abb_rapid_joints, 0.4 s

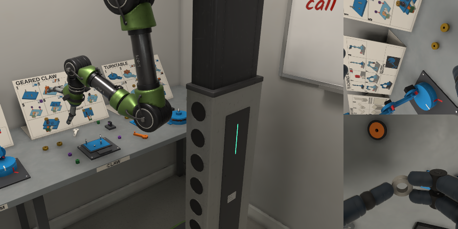R joints 29 -10 111 -26 -70 -139, 381 -441 95, -1 0 -100, -37 93 0, 15, tips 0 -16 129, 12 16 131, -12 16 131. L joints 19 -16 133 1 -100 -4, 464 341 232, 80 21 -56, -54 -14 -83, 126, tips 0 75 145, 12 -74 147, -12 -74 147. Torso joints 686. Base. Camera -733 751 692, 70 -59 -39, -65 -76 -1
T_ROB_R: MoveAbsJ [29.3,-10.0,110.8,-25.5,-69.7,-139.2], vmax, fine, tool0;
T_ROB_R: g_MoveTo 15.3;
T_ROB_R: Set_thumb [0.0,-16.3,128.9];
T_ROB_R: Set_index [11.5,16.0,130.6];
T_ROB_R: Set_middle [-11.5,16.1,130.6];
T_ROB_L: MoveAbsJ [18.9,-16.1,132.5,1.1,-100.3,-3.8], vmax, fine, tool0;
T_ROB_L: g_MoveTo 126.1;
T_ROB_L: Set_thumb [0.0,75.2,145.4];
T_ROB_L: Set_index [11.5,-74.1,146.5];
T_ROB_L: Set_middle [-11.5,-74.1,146.5];
Set_torso [685.8];
Set_base [0.0,0.0,0.0];

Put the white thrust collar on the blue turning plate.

T_ROB_R: MoveAbsJ [17.1,-12.5,114.5,-30.7,-76.1,-129.3], vmax, fine, tool0;
T_ROB_R: g_MoveTo 0.4;
T_ROB_R: Set_thumb [0.0,-13.0,127.0];
T_ROB_R: Set_index [11.5,13.0,129.2];
T_ROB_R: Set_middle [-11.5,13.1,129.2];
Set_base [-0.2,0.0,0.0];
